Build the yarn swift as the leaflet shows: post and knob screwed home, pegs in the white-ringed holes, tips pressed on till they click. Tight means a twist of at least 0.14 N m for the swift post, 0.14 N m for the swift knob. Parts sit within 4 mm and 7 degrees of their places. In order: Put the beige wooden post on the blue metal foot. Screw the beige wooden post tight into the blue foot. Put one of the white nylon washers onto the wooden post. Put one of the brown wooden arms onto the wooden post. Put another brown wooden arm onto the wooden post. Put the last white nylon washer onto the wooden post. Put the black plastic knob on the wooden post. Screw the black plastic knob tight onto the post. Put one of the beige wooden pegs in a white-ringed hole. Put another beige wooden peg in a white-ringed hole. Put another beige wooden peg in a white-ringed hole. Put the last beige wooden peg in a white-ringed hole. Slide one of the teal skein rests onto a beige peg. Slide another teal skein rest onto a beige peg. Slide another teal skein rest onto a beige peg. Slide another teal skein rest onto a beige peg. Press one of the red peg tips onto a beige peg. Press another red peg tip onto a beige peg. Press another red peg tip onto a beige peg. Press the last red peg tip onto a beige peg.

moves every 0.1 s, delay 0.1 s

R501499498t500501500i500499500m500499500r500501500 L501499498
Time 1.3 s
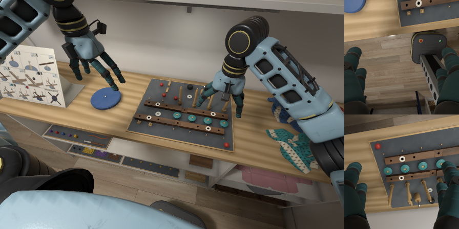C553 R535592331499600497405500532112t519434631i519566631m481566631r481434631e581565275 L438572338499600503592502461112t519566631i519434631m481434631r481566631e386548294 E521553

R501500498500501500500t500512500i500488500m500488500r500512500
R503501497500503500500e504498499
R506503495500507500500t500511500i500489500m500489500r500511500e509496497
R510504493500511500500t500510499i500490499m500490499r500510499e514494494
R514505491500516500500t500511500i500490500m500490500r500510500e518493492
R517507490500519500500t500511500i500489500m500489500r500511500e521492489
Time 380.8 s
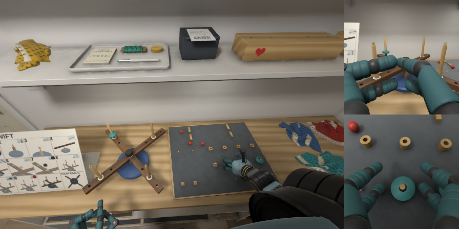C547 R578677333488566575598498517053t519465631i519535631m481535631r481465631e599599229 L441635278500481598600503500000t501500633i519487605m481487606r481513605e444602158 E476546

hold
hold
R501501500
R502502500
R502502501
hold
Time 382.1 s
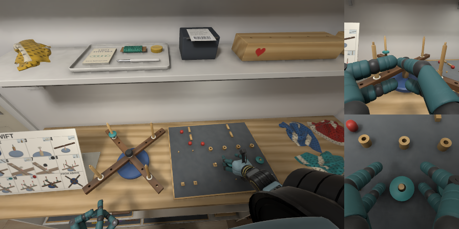C547 R578677334488565575598498517050t519467631i519533631m481534631r481467631e599599230 L441635278500481598600503500000t501500633i519487605m481487606r481513605e444602158 E476546

Rt500505500i500495500m500495500r500506500
Rt500505500m500496500r500505500
Rt500505500m500495500r500505500
Rt500502499i500497499m500496499r500504499
Rt500505498i500492497m500490497r500510497
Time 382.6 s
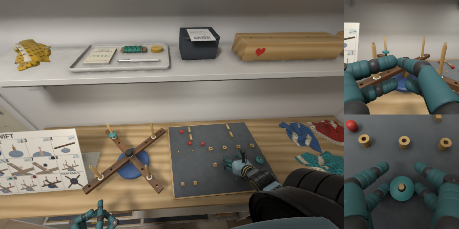C547 R578677334488566575598498517033t519475631i519525631m481527631r481474631e599599230 L441635278500481598600503500000t501500633i519487605m481487606r481513605e444602158 E476546

Rt500508497i500486496m500484496r500516495
Rt500508498i500487496m500484495r500517495
Rt500505499i500492498r500516495
Rt500494502i500509503m500498500r500502500
Rt500493503m500497501
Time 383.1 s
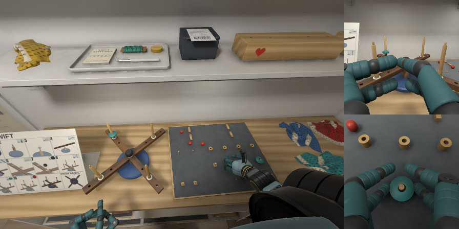C547 R578677334488565575598498517011t519484628i519512627m481525631r481475631e599599230 L441635278500481598600503500000t501500633i519487605m481487606r481513605e444602158 E476546

hold
Rm500495500r500503500
R500498500t500499500r500504500
R499494500m500494499
R499487500r500505499
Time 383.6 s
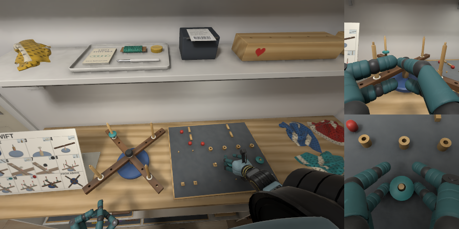C547 R578677334488566575598498517030t519477631i519523631m481526632r481474632e599599230 L441635278500481598600503500000t501500633i519487605m481487606r481513605e444602158 E476546

R499479500500499500500m500494499r500506499
R495473502500497500500m500493499
R489470503500495500500m500493498r500507498e516484503
R480470506500494500500
R471471509500493500500m500493498r500508498
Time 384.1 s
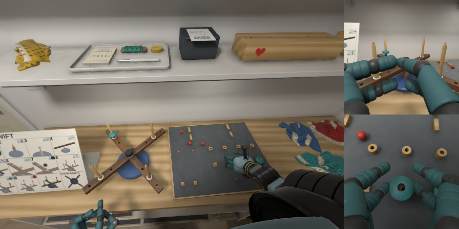C547 R577670334487566574598498520030t519476631i519523631m481525632r481474632e602595229 L441635278500481598600503500000t501500633i519487605m481487606r481513605e444602158 E476546

R462473512500493500500m500492498
R454475514500493500500r500509498e500510517
R448477515500493500500
R444478516500493500500m500491497
R442479516500493500500r500510498
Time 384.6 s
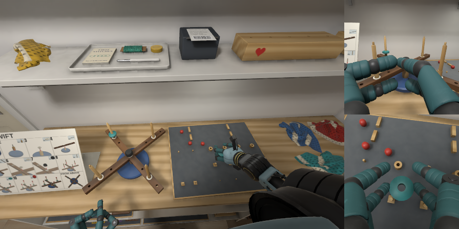C547 R561659339480566573596497529030t519476631i519523631m481525632r481474632e604596234 L441634278500481598600503500000t501500633i519487605m481487606r481513605e444602158 E476546

R441478516500492500500e489524532
R443478515500492500500m500490497
R447476515500492500500m500490498r500511497
R451475514500493500500
R454473513500493500500m500489498r500512497e488514537
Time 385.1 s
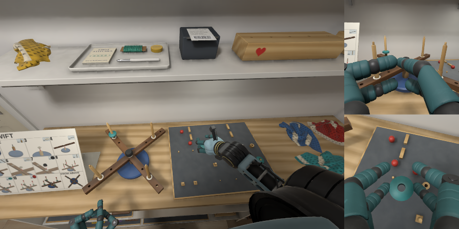C546 R535650346473566570592497538030t519476631i519523631m481525631r481474631e594606247 L437634278500481598600503501000t501500633i519487605m481487606r481513605e440601158 E476546

R455472512500493500500
R455471511500493501500r500512497
R456471511500493501500m500488497
R456472511500492501500r500513497
R455472511500492500500m500487497
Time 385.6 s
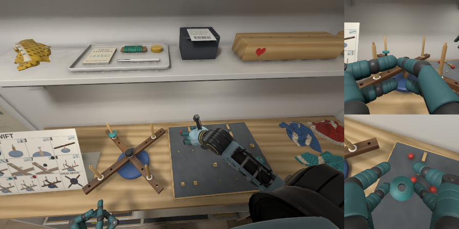C547 R522640350467566568589497546030t519476631i519523631m481525631r481475631e593612259 L441635277500481598600503500000t501500633i519487605m481487606r481513605e444602157 E476546

R455474511500492500500
R454475511500493500500e470507539
R454478512500493501500m500486496r500514496
R453481512501493501500
R452485512500493501500
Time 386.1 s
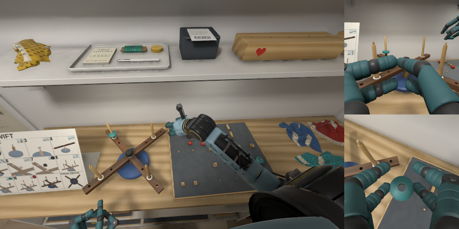C547 R504631354461566564584497554030t519476631i519523631m481525631r481475631e582615274 L441635277500481598600503501000t501500633i519487605m481487606r481513605e445602157 E476546

R452488513500493500500m500485496
R451490513500493500500r500515496
R452492513500494500500
R455494512501494501500m500484496
R462496509501495501500
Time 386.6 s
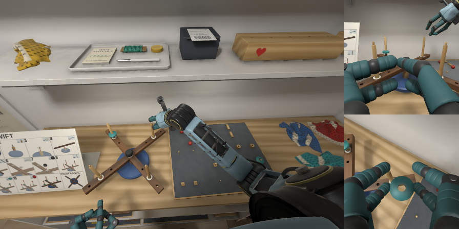C547 R486627360456566561579497561030t519476631i519523631m481525631r481475631e567616285 L442635277500481598600503501000t501500633i519487605m481487606r481513605e445602157 E476546

R472497507501496501500m500484495r500516495
R482498504
Rm500483495
Rr500517495
hold
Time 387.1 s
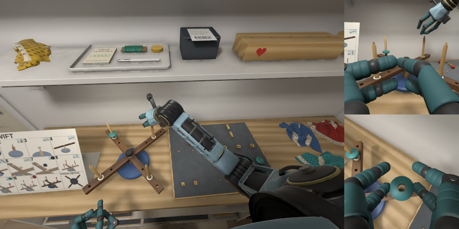C547 R475625364453566559577497564030t519476631i519523631m481525631r481475631e557614292 L440634279500481598600503501000t501500633i519487605m481487606r481513605e444601159 E476546

hold
Rm500482495
Rr500518495
Rm500482494
R502499498
Rr500518494
Rm500481494r500519494
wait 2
R500501499
R501502499r500520494
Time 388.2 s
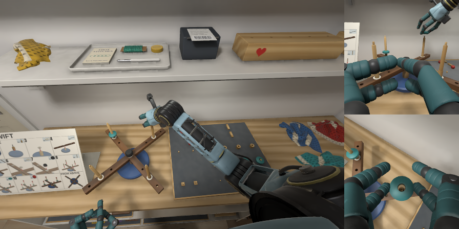C547 R477626362453565559577497564030t519476631i519523631m481525631r481475631e558615290 L442635277500481598600503500000t501500633i519487605m481487606r481513605e445602157 E476546

R501504499m500480493
R501505499
R500505499r500521493e503500501
R500506499
R500506499
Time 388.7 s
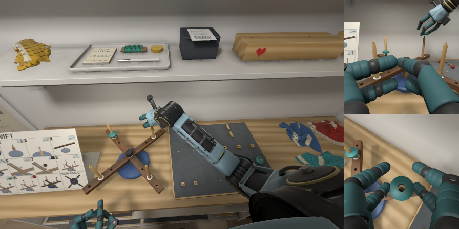C547 R477627362453565559577497564030t519476631i519523631m481525631r481475631e559615289 L442635277500481598600503500000t501500633i519487605m481487606r481513605e445602157 E476546

R500507499m500479493
R500508499r500522493
R501508499
R501508499
R501507499r500522492
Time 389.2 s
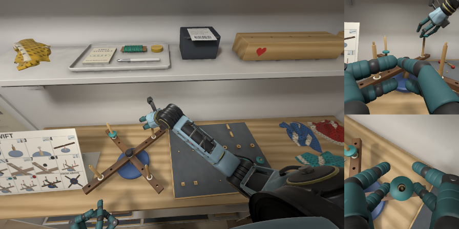C546 R472630363453565559577497564030t519476631i519523631m481525631r481475631e555615290 L437634278500481598600503501000t501500633i519487605m481487606r481513605e440601158 E476546

R501507499m500478493
R501507499r500523492
R501507499
R501508499
R501508499r500523492
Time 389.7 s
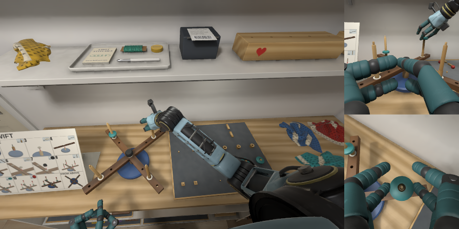C546 R472633363453565559576497564030t519476631i519523631m481525631r481475631e555616289 L437634278500481598600503501000t501500633i519487605m481487606r481513605e440601158 E476546

R500508499m500477492
R500507500r500524492
R500507499
R500507499
R501508499r500524491
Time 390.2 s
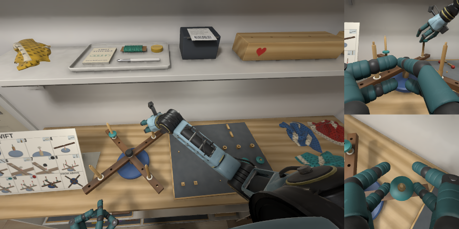C546 R472636363453566559577497564030t519476631i519523631m481525631r481475631e555616288 L437634278500481598600503501000t501500633i519487605m481487606r481513605e440601158 E476546

R501508499m500476492
R501508499r500525491
R501508499
R500507499m500476491
R500507499m500475491
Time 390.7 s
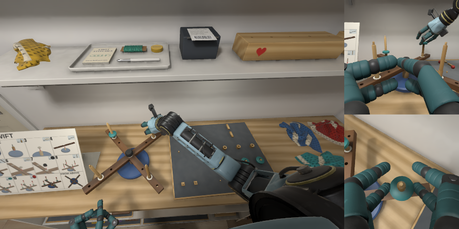C546 R472639363453566559577497564030t519476631i519523631m481525631r481475631e555617287 L437634278500481598600503501000t501500633i519487605m481487606r481513605e440601158 E476546

R500507499
R501508499
R501508499r500526491
R501508499
R500507499r500526490
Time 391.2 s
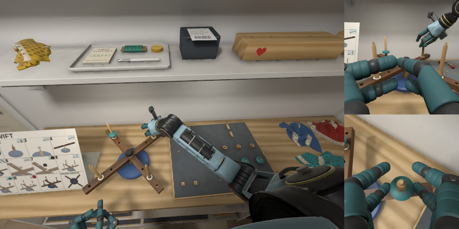C546 R472642363453566559576497564030t519476631i519523631m481525631r481475631e556617286 L437634278500481598600503501000t501500633i519487605m481487606r481513605e440601158 E476546

R500507499m500474490
R500507499
R501508499
R501508499r500527490
R501508499m500473490
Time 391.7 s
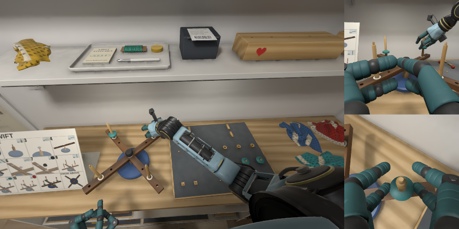C546 R472645363453565559576497564030t519476631i519523631m481525631r481475631e555617285 L437634278500481598600503501000t501500633i519487605m481487606r481513605e440601158 E476546

R501507499
R501507499
R501507499
R501508499
R500508499m500472489
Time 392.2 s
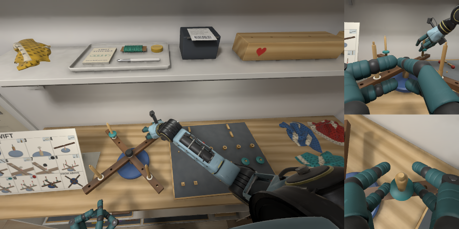C546 R472649363453565559576497564030t519476631i519523631m481525631r481476631e556618284 L437634278500481598600503501000t501500633i519487605m481487606r481513605e440601158 E476546

R500507500r500528489e502499502
R500506500
hold
hold
Rm500471489
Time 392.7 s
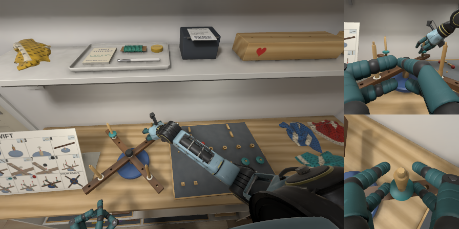C546 R472651363453565559577497564030t519476631i519523631m481525631r481476631e556618284 L437634278500481598600503501000t501500633i519487605m481487606r481513605e440601158 E476546

hold
hold
Rt500489500i500512500m500482492r500518492
Rm500484493r500516493
Rt500490500m500486494r500514494
Rm500488495r500512495
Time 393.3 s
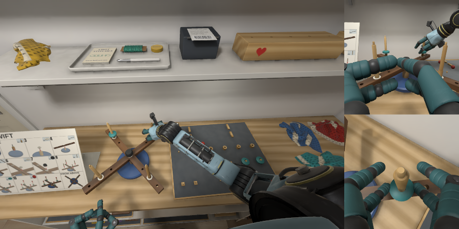C546 R472652363453565559577497564048t519467631i519532631m481525630r481475630e556618285 L437634278500481598600503501000t501500633i519487605m481487606r481513605e440601158 E476546

Rm500489496r500510496
Rm500491497r500509497
Rm500493497r500507498
Rm500495498r500505499
Rm500496499r500503499
Rm500498500r500502500
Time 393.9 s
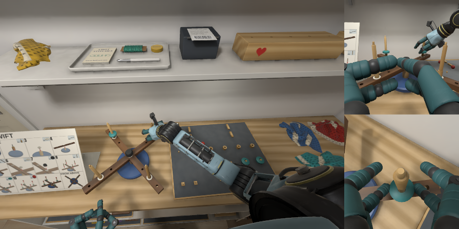C546 R472652363453565559577497564053t519465631i519534631m481526629r481475629e556618285 L437634278500481598600503501000t501500633i519487605m481487606r481513605e440601158 E476546

Rm500499500r500500501
Rm500501501r500499501
Rm500502501r500497501
Rm500504501r500496500
Rm500506501r500494500
Rm500506501r500494500
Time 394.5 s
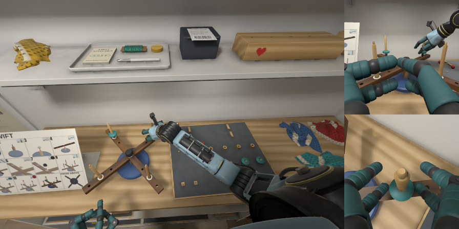C546 R472652363453565559577497564053t519465631i519534631m481529630r481471631e556618285 L437634278500481598600503501000t501500633i519487605m481487606r481513605e440601158 E476546

Rm500505501
hold
Rm500502500
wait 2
R503498495
R505496490
R511492482
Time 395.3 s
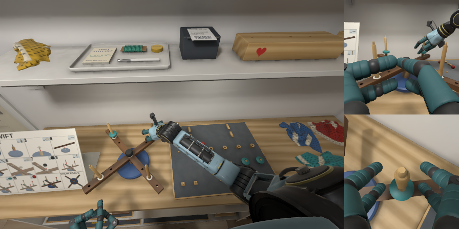C546 R472652362453565559576497564053t519465631i519534631m481535631r481466631e556618284 L437634278500481598600503501000t501500633i519487605m481487606r481513605e440601158 E476546

R517489475
R526490473500501500500
R533492474500502500500
R539496478499505500500
R544498483500507500500
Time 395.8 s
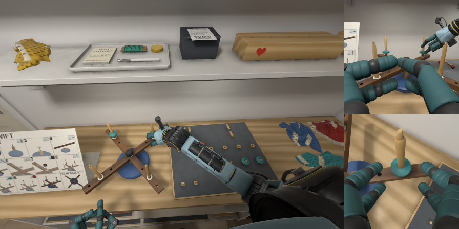C546 R479649355453565559577497564053t519465631i519535631m481535631r481466631e564619278 L437634278500481598600503501000t501500633i519487605m481487606r481513605e440601158 E476546

R548500486500509500500e536494476
R551501488500509499500
R553502489500509499500
R555503490500509500500
R556503491500510500500
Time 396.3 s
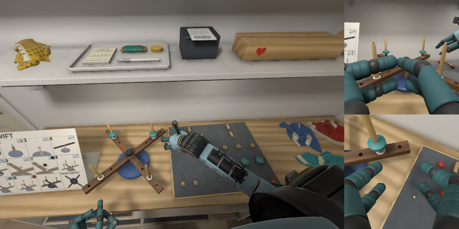C546 R499648349460566564584497555053t519465631i519535631m481535631r481466631e577616269 L437634278500481598600503501000t501500633i519487605m481487606r481513605e440601158 E476546

R557504491500510500500
R556504492500510499500e532480472
R556504492500510499500
R557504492500509499500
R559504491500509499500
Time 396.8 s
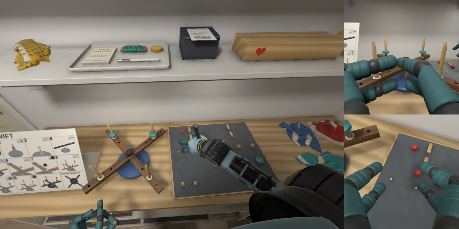C546 R520650346468566568590498544053t519465631i519535631m481535631r481466631e590610258 L437634278500481598600503501000t501500633i519487605m481487606r481513605e440601158 E476546

R561504491500509499500
R563504491500509500500e524470468
R566505491500509500500
R568506491500509499500
R569507492500509499500e516468471
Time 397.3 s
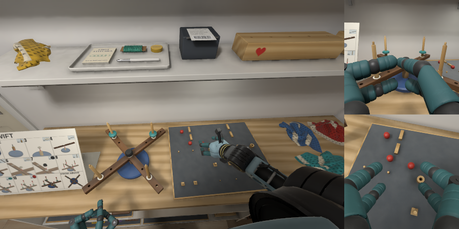C546 R544652342476566571594498534053t519465631i519535631m481535631r481466631e601599246 L437634278500481598600503501000t501500633i519487605m481487606r481513605e440601158 E476546

R569508492500509499500
R568509492500509499500
R566510493500510499500e503481477
R563511493501510499500e496490477
R559512494501510499500e491498478
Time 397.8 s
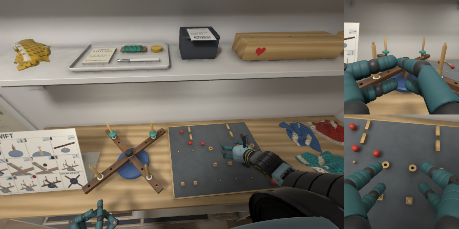C546 R570655339484566573597498523053t519465631i519535631m481535631r481466631e606587236 L437634278500481598600503501000t501500633i519487605m481487606r481513605e440601158 E476546

R553513494500509499500e488505480
R546514494500509499500e486510483
R538516495500509499500
R531517496500509499500
R521520497500509500500
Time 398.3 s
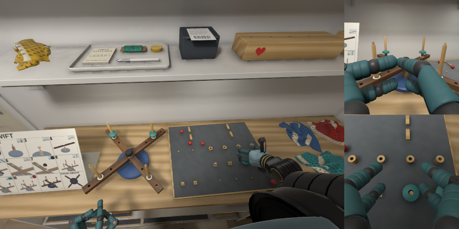C546 R589660337493566575599497512053t519465631i519535631m481535631r481466631e602588230 L437634278500481598600503501000t501500633i519487605m481487606r481513605e440601158 E476546

R513523497500508500500
R506530499500507500500
R502535499
R500532500500504500500
R499525500
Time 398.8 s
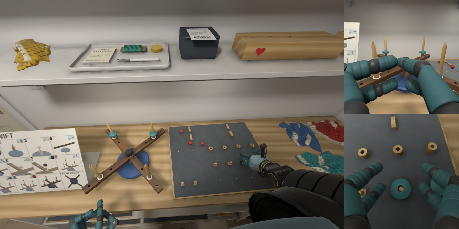C546 R594671337500566575600498502053t519465631i519535631m481535631r481466631e597595229 L437634278500481598600503501000t501500633i519487605m481487606r481513605e440601158 E476546

R498515500
hold
hold
hold
hold
hold
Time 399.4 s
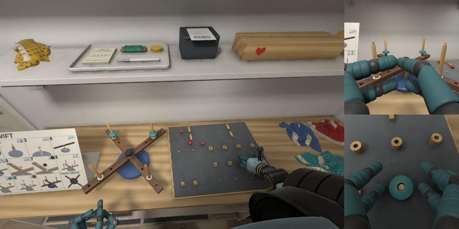C546 R594676337501566575600498501053t519465631i519535631m481535631r481466631e593599230 L437634278500481598600503501000t501500633i519487605m481487606r481513605e440601158 E476546

R500500500
hold
R499501501
R499502501
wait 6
R498499501
hold
hold
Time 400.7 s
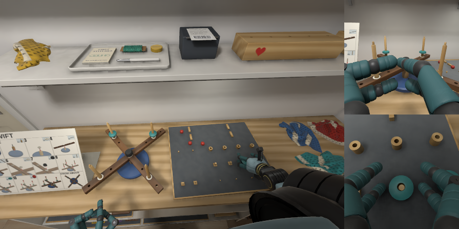C546 R593677337501566575600498501053t519465631i519535631m481535631r481466631e593600230 L437634278500481598600503501000t501500633i519487605m481487606r481513605e440601158 E476546

hold
hold
Rt500512500i500489500m500489500r500511500
Rt500503500i500495500m500495500r500505500
Rt500504500
Rt500505500i500495500m500495500r500504500
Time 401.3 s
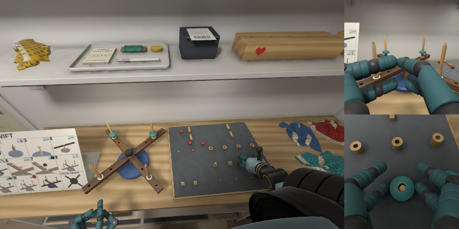C546 R593677337501566575600498501042t519471631i519529631m481529631r481471631e593600230 L437634278500481598600503501000t501500633i519487605m481487606r481513605e440601158 E476546

Rt500505500m500495500
Rt500505500m500495500
Rm500497499
Rt500505498i500493498m500491497r500508498
Rt500508497i500487496m500485495r500515496
Rt500508497i500487496m500484495r500516496
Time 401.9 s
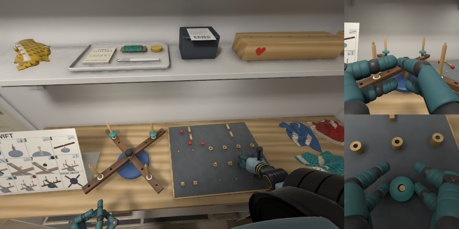C546 R593677337501566575600498501031t519477631i519524631m481526631r481474631e593600230 L437634278500481598600503501000t501500633i519487605m481487606r481513605e440601158 E476546

Ri500492497m500485496r500514496
Rt500494503i500508503m500498501r500502501
Rt500493503i500511504
Rr500503501
Rm500496500r500504500
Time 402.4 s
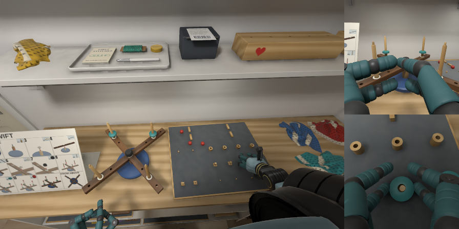C546 R593677337501566575600498501023t519479631i519518630m481526632r481474631e593600230 L437634278500481598600503501000t501500633i519487605m481487606r481513605e440601158 E476546

R499498501m500495499r500505499
R499493501m500494499
R499486501500499499500r500505499
R499478500500498499500m500493499r500505499
R495474500500495499500m500493498r500506499
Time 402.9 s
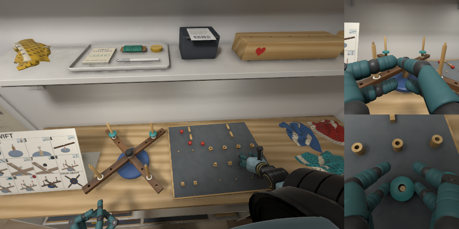C546 R593675337501566575600498501030t519477631i519523631m481527632r481475632e593599230 L437634278500481598600503501000t501500633i519487605m481487606r481513605e440601158 E476546

R490472501500492500500m500492498
R480474501500489500500
R471476502500488500500m500492498r500507498
R461478503500487500500m500492498r500508498
R452479504500487500500m500491498e508493507
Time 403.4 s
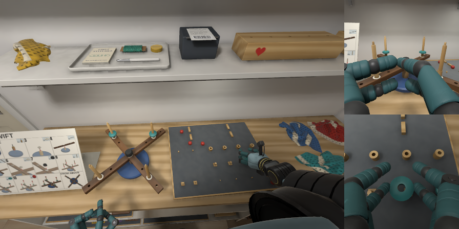C546 R589665337494566575599497511030t519477631i519523631m481526632r481474632e599593229 L437634278500481598600503501000t501500633i519487605m481487606r481513605e440601158 E476546

R445481504500486500500
R440482504500486500500r500509498
R437483504500486501500m500490497r500509497
R435484505500487501500r500510497
R434484505500487501500
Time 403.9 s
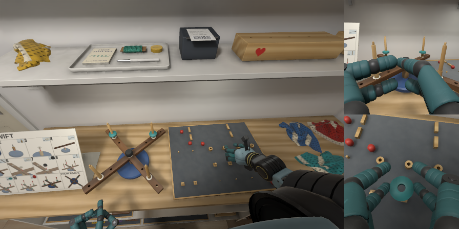C547 R573658338481566573596497528030t519477631i519523631m481525632r481474632e605593231 L441634278500481598600503500000t501500633i519487605m481487606r481513605e444602158 E476546

R433484505500486500500m500489497e495518523
R435484505500486500500r500511497
R437483504500486500500
R441483504500486500500m500488497e497515531
R444481503500487501500r500512497
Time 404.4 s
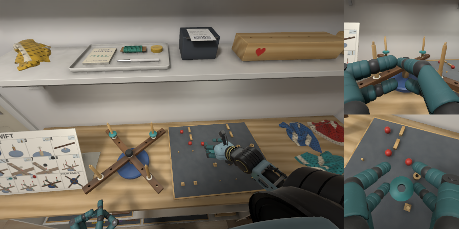C547 R548653340469566568590496544030t519477631i519523631m481525631r481475631e602601239 L441635278500481598600503500000t501500633i519487605m481487606r481513605e444602158 E476546

R446481502500487501500
R447480501500487501500e493513535
R447480500500487500500m500487497r500513497
R448481500500487500500
R447481499500488500500
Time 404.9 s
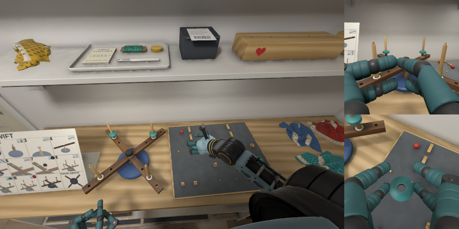C546 R522645342458566562581497559030t519477631i519523631m481525631r481475631e594606252 L437634278500481598600503501000t501500633i519487605m481487606r481513605e440601158 E476546

R447481498500488500500m500486496r500514496
R447480497500488501500e478512536
R447480496500487501500
R447481495500487501500m500485496r500515496
R447482495500487500500
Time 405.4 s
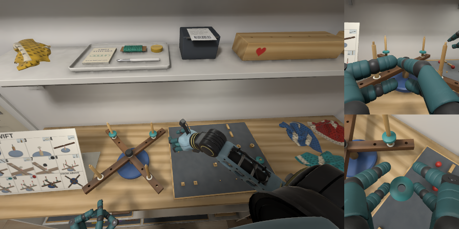C546 R501638341449566555571496570030t519477631i519523631m481525631r481475631e586612266 L437634278500481598600503501000t501500633i519487605m481487606r481513605e440601158 E476546

R447483494500487500500
R447483493500487501500r500516496
R448484492500487501500m500484496
R448485492500487501500m500484495
R449487491500488501500
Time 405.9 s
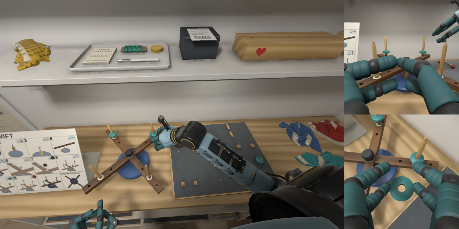C546 R481631339440566546558496581030t519477631i519523631m481525631r481475631e573616277 L437634278500481598600503501000t501500633i519487605m481487606r481513605e440601158 E476546

R449488490500488501500m500483495r500517496
R450490487500488500500r500517495
R450490484500487500500m500483495e463498519
R450491481500487500500
R450491478500487501500m500482495r500518495
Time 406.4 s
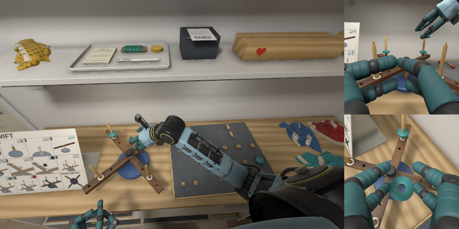C546 R461627335434566536545496589030t519477631i519523631m481525631r481475632e558617285 L437634278500481598600503501000t501500633i519487605m481487606r481513605e440601158 E476546

R450492476500487501500
R451492473499488501500
R452494472500488501500r500518494
R453496470500488501500m500481494r500519494
R455498469500488501500
